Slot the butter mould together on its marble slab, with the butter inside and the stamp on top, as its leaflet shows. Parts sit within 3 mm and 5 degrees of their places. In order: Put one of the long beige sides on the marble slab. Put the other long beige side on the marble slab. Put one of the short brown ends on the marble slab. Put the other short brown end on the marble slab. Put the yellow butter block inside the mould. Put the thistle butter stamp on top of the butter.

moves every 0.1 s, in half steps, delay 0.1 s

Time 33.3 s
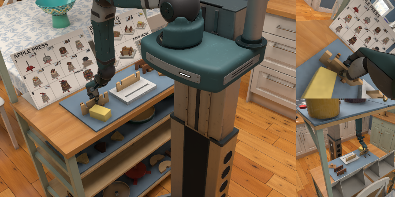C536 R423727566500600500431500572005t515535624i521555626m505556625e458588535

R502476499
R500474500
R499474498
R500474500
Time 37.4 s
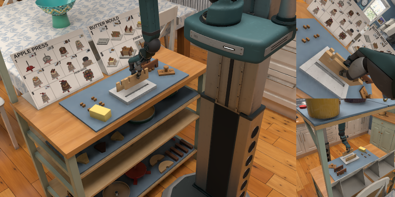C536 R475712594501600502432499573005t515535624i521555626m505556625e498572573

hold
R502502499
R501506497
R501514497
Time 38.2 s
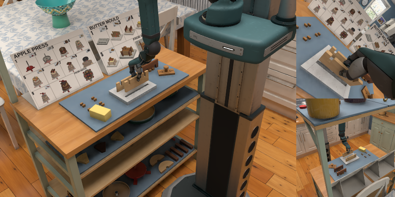C536 R475716594501600502432499573005t515535624i521555626m505556625e498575573

R500522500501500502500
R502516499
R500508500
R498504501t503517494
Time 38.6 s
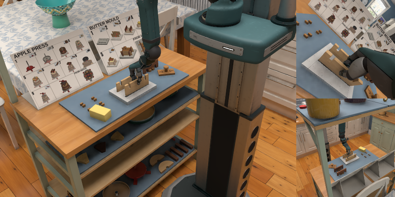C536 R475721594501600502432499573005t515535624i521555626m505556625e497580573

hold
hold
hold
hold
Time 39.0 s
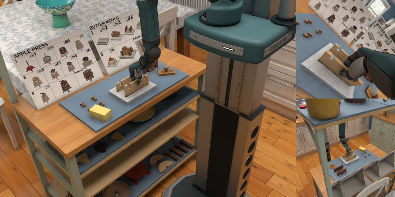C536 R475721594501600503432499573005t516535624i521555626m505556625e497581573

hold
R502500499
R503500501
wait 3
R497500499
hold
hold
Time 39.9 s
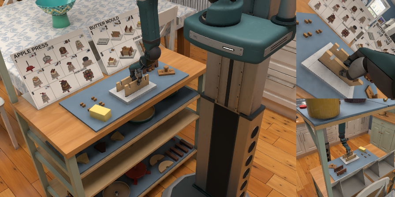C536 R475721594501600503432499573005t516535624i521555626m505556625e497581573

R499500498500498500500
hold
hold
R500500500500500500500
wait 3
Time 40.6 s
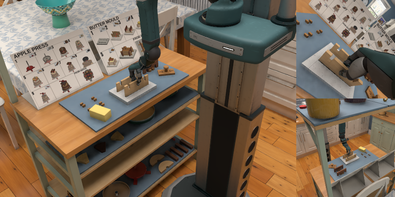C536 R474722594501600503431499573005t516535624i521555626m505556625e497581573

hold
R502500499
R502502499
R500502500
R498502501
R500502500
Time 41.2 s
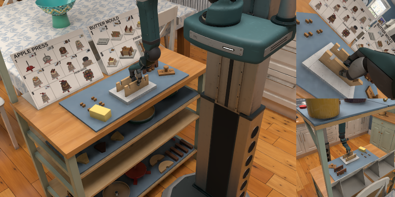C536 R475722594501600503431499573005t516535624i521555626m505556625e497582573

R500504500
hold
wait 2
R500500500m499496498
hold
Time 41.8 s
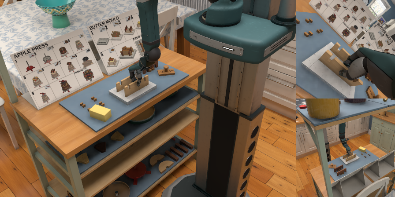C536 R474723594501600503431499573005t516535624i521555626m505556625e497582573

R501502502
R501504502
R500504500
R502504499
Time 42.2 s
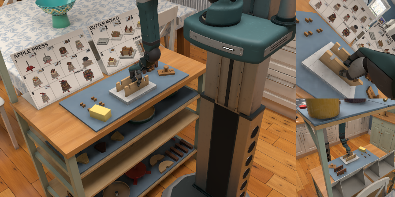C536 R475723594501600503431499573005t515535624i521555626m503556625e497583573

R502504499
R501504502
hold
hold
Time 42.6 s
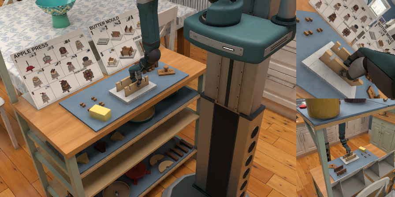C536 R475724594501600503431499573005t516536624i521555626m503556625e497584573

hold
Rt501508498i500494498m500498500
R500500500t499500500i500499500m500499500
Rt500498500i500502500m500502500
Rt500496500i499504500m500504500
Rt500490500i500515500m500511500
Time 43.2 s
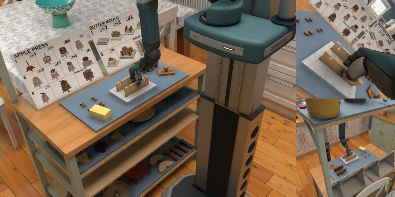C536 R475724594501600503431499573009t515533625i521557626m503557626e497584573

Rt500488500i500514499m500512500
Rt500493500i500509499m501509500
Rt500498500
hold
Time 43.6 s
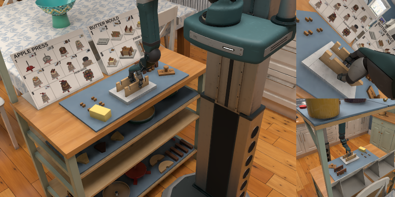C536 R475724594501600503431499573032t515523625i521570625m504569626e497584573

Rt500501500
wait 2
R502498499
hold
R500498500
R500494500
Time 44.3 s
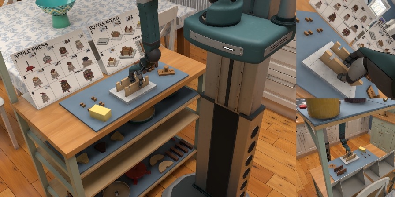C536 R475724594501600503431499573031t515524625i521570625m504570626e497583573

R500484500
R500474500
R498468501
R500464500
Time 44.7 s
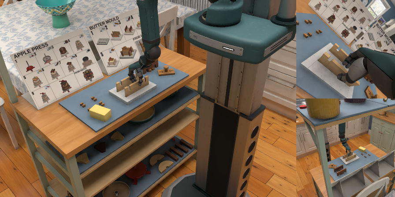C536 R475720594501600503431499573031t515524625i521570625m504570626e497580573

R500464500
R502464499
R502466499
R500466500
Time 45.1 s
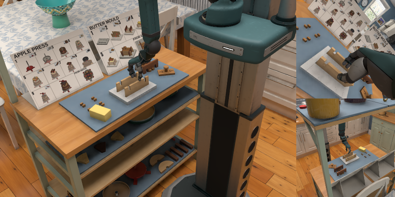C536 R475712594501600503431498573031t515524625i521570625m504570626e498573573

R498472501
R500480500
R500488500
hold
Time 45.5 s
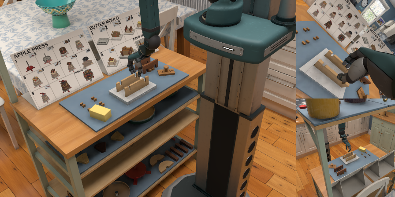C536 R475707594501600503431499573031t515524625i521570625m504570626e498567573

hold
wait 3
R500498500e502498499
hold
hold
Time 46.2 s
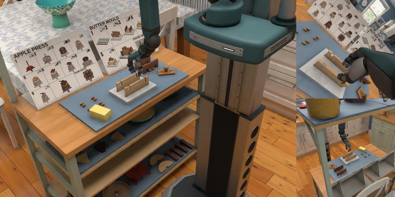C536 R475707594501600503431499573031t515524625i521570625m504570626e498566573

hold
hold
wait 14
B504500500
B514500500
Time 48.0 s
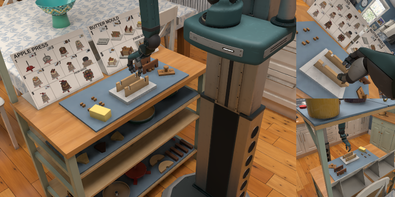C536 R475707594501600503431499573031t515524625i521570625m504570626e498566572

B529500500
B543500500
B553500501
B559500501
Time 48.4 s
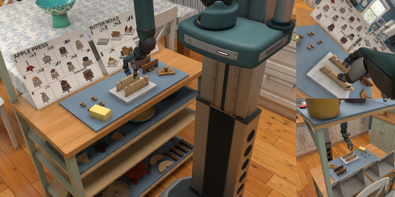C536 R467707587501600503431499573031t515524625i521570625m504570626e490566565

B559500501
B555500500
B545500500
B533500500
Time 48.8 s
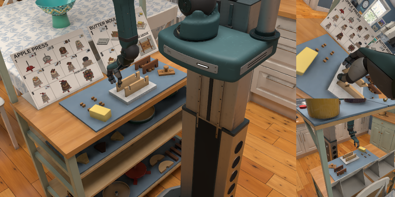C536 R449707569501600503431499572031t515524625i521570625m504570626e473566548

B518500500
B507500495
B505500482
R501500502 B510500464
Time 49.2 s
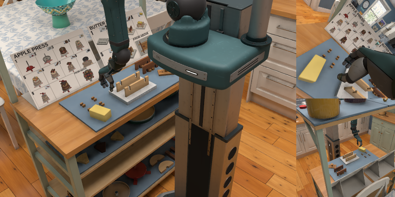C536 R443707563501600503431499573031t515524625i521570625m504570626e466566542

B516499448
R498500497 B520499437
R500500500 B521499433
B520499435
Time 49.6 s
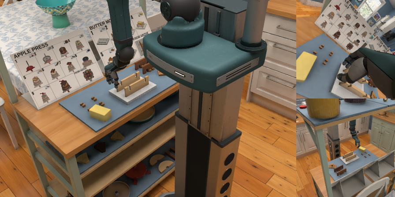C536 R449707571502600503442499581031t515524625i521570625m504570626e470566547

B518499442
B514499456
R500500500500500500500 B509500472
hold
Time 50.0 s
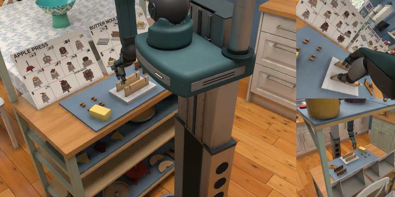C536 R458707579502600502457499590031t515524625i521570625m504570626e474566552

R500500500
hold
hold
hold
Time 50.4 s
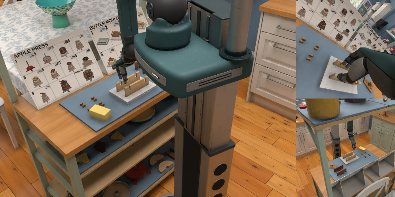C536 R459707580502600502458499591031t515524625i521570625m504570626e475566552

hold
hold
R503498508502498499500
R503494518503498498500
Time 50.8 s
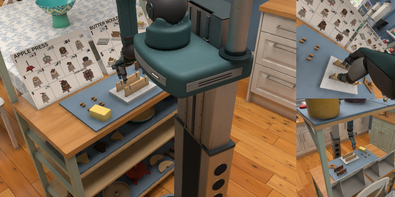C536 R459707580502600502458499591031t515524625i521570625m504570626e475566552

R507490534505496494500
R511488548507492493500
R517486563509492489500
R521484573511490488500
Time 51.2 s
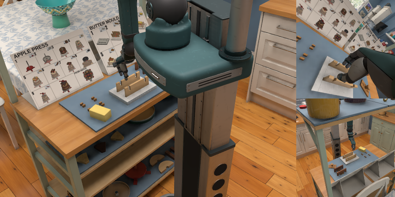C536 R461705587505600506455497589031t515524625i521570625m504570626e477565553

R524480581512490486500
R527478581512490486500
R529480580511490485500
R530480579511488485500
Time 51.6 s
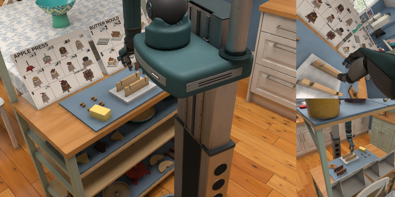C536 R466701603514598515448495585031t515524625i521570625m504570626e482565554

R535480578513490484500
R539480577511490485500
R541482576510490483500
R541484576510490483500
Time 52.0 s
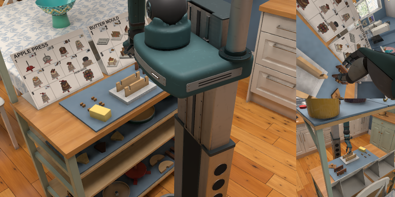C536 R473697620524594524441494581031t515524625i521570625m504570626e488565556

R543486575510492483500
R544486574510492483500
R546484570510492483500
R547482567509492484500
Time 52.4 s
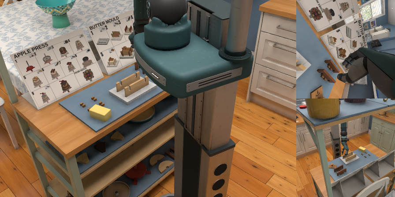C536 R482694637533589532435497576031t515524625i521570625m504570626e493569558

R543484558508494487500
R535488546506496488500
R526490533506496491500
R516494520504498495500
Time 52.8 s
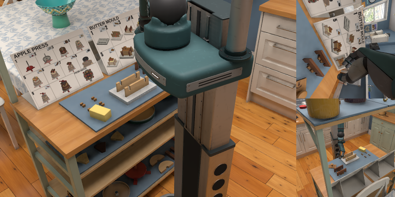C536 R491690650541583538432499573031t515524625i521570625m504570626e498573559

R508498509
R504500502502500499500
hold
hold
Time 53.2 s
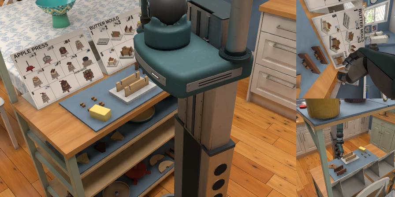C536 R493690652542581540431500573031t515524625i521570625m504570626e499575559

hold
R500506500e500508500
R500520500e500522500
R500536500e500536500
R500548500e500546500
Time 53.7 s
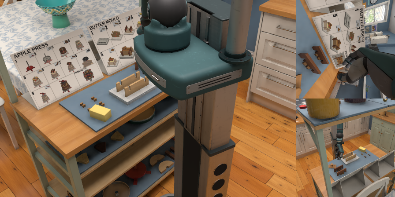C536 R493692652542581541431500572031t515524625i521570625m504570626e499577559

R500554500e500554500
R500552500e500552500
R499548498e500548500
R499548498e500548500
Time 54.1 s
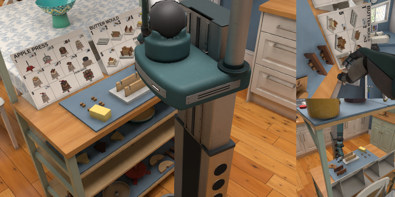C536 R493703653542581540431500572031t515524625i521570625m504570626e499588559

R500546500e500546500
R500542500e500542500
R500540500e500540500
R500538500e500538500
